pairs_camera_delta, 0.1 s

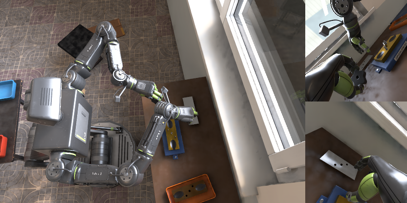R 156 74 1124, 4 36 93, 99 -15 2, 68, tips 15 5 124, 23 88 125, 6 89 125, -10 40 65, -22 40 58. L 15 -15 1163, 54 40 74, -78 -8 61, 36, tips 15 -21 124, 24 -75 125, 6 -69 125, -10 -43 56, -22 -42 51. Base. Camera 1158, -7 -39 -92

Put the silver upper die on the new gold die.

R: position x=+29 y=-26 z=+27 rotation rx=-1.3 ry=+1.0 rz=-0.3 thumb thumb_x=+0 thumb_y=+0 thumb_z=+0 index index_x=+0 index_y=+0 index_z=+0 middle middle_x=+0 middle_y=+0 middle_z=+0 ring ring_x=+0 ring_y=+0 ring_z=+0 little little_x=+0 little_y=+0 little_z=+0 | L: position x=+0 y=+0 z=+0 rotation rx=+0.0 ry=+0.0 rz=+0.0 grip=-15 thumb thumb_x=+1 thumb_y=-22 thumb_z=-6 index index_x=-3 index_y=+15 index_z=-4 middle middle_x=+1 middle_y=+7 middle_z=-2 ring ring_x=+0 ring_y=+0 ring_z=+0 little little_x=+0 little_y=+0 little_z=+0 | base forward=+0 left=+0 turn_left=+0.0
